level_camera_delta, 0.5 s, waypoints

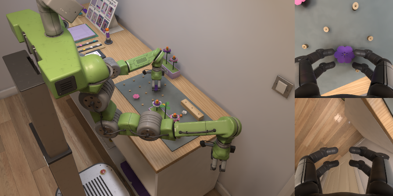R 312 1015 639, 0 100 0, 19 0 98, 24, tips 19 -20 130, 18 20 131, -18 20 130, -18 -20 130. L 62 1150 1308, -1 100 -1, 3 1 100, 42, tips 18 29 130, 18 -29 131, -18 -29 131, -18 29 130. Base. Camera 1180, 0 69 72, 100 0 0

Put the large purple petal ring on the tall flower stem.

R500500500500500500501t500500500i500499500m500500500r500500500 L500512502501499499499t500500500i500500500m500500500r500499500 B500500500
